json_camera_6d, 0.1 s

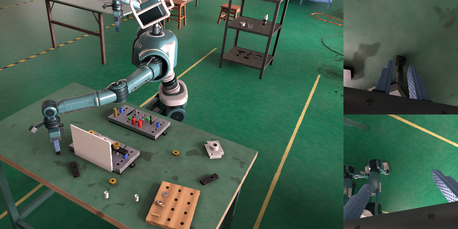R -375 -606 2167, -5 83 56, -9 -56 82, 110. L -529 147 1442, -5 83 56, -39 -54 75, 26. Base. Camera 1003, 5 -83 -56
{"right": {"position": [-0.375, -0.606, 2.167], "rotation": [-0.994, 0.006, -0.105, -0.091, -0.564, 0.820], "gripper": 0.110}, "left": {"position": [-0.529, 0.147, 1.442], "rotation": [-0.921, 0.176, -0.349, -0.387, -0.536, 0.751], "gripper": 0.026}, "base": [0.000, 0.000, 0.000]}

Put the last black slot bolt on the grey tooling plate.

{"right": {"position": [-0.375, -0.606, 2.167], "rotation": [-0.994, 0.006, -0.106, -0.091, -0.564, 0.821], "gripper": 0.110}, "left": {"position": [-0.529, 0.150, 1.443], "rotation": [-0.921, 0.174, -0.349, -0.386, -0.536, 0.751], "gripper": 0.026}, "base": [0.000, 0.000, 0.000]}
